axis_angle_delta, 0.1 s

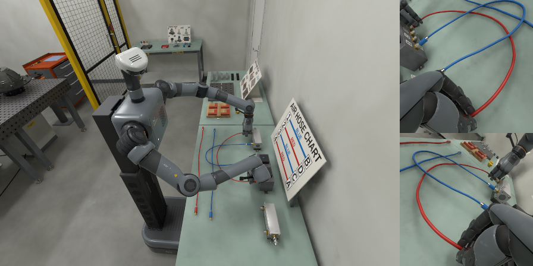R 603 -65 56, -1 0 -100, -4 100 0, 4, tips 18 36 123, 24 55 125, 6 59 124, -13 40 62. L 597 367 55, -1 31 -95, 3 95 31, 4, tips 18 -36 123, 24 -54 124, 6 -58 125, -13 -40 60. Base. Camera 458 -773 1012, -13 76 -64, 99 11 -8

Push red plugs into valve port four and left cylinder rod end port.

right position: 1.4 -0.2 -0.1; rotation: -0.04 -0.91 -0.40 0.3; gripper: 0.0; thumb: 0.5 3.7 -2.0; index: -0.2 -2.3 -1.1; middle: 0.0 -1.9 -1.0; ring: 0.0 0.0 -0.3
left position: 1.6 0.0 0.0; rotation: 0.05 -0.99 -0.13 0.5; gripper: 0.0; thumb: 0.5 -3.7 -2.1; index: -0.2 2.1 -1.0; middle: 0.0 2.1 -1.1; ring: 0.0 0.0 -0.2
base: 0.0 0.0 0.0
